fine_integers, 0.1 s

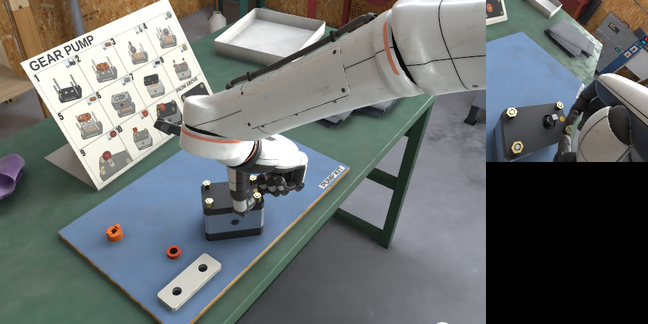R 533 -120 98, 0 0 -100, 0 -100 0, 9, tips 24 45 154, 25 88 157, 9 62 105, -14 57 94, -30 56 85. Base. Camera 199 396 708, 44 -62 -64, -82 -58 0
53285,-11957,9771,31375,-54,-55,902,2422,4480,15427,2489,8832,15667,920,6192,10533,-1380,5685,9396,-3002,5583,8471,0,0,0

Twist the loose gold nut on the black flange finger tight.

53157,-12098,9820,31302,2399,-18,892,2438,4541,15408,2479,8841,15641,914,6196,10546,-1386,5695,9393,-3053,5575,8399,-1,-3,1
